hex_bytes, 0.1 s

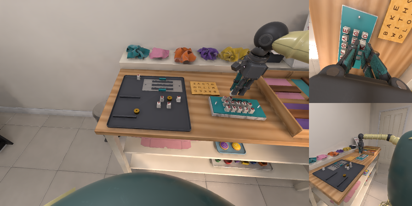R 378 409 465, -1 100 0, 15 0 99, 15. Camera 1353, 0 73 68, 100 0 0

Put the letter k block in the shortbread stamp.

79D813886800800800EA9
